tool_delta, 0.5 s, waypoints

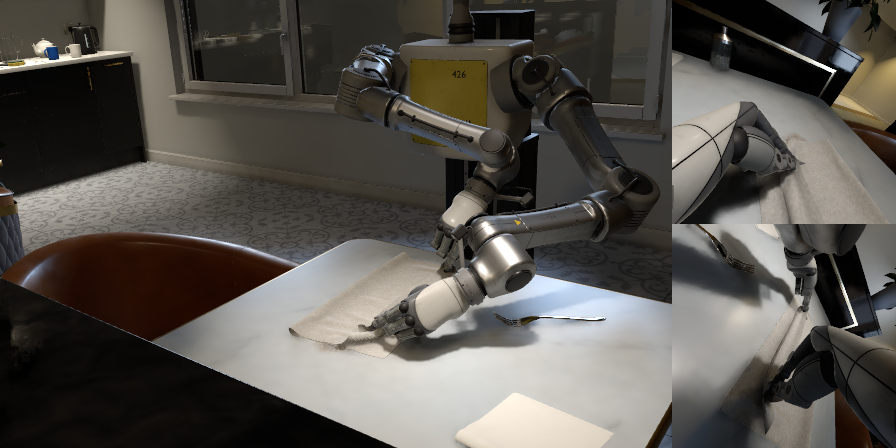R 192 554 1301, -32 92 22, -56 0 -83, 0, tips 17 41 134, 21 54 135, 7 48 67, -11 47 60. L 45 556 1070, -70 54 47, 56 0 83, 0, tips 17 -43 136, 18 -58 136, 7 -48 68, -11 -47 60. Camera 588, -2 33 94, 100 6 0

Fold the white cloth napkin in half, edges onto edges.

R507498497500499500500t502517494i500482492m500500500r500500500 L495497492500501500500t503477491i504523490m500500500r500500500
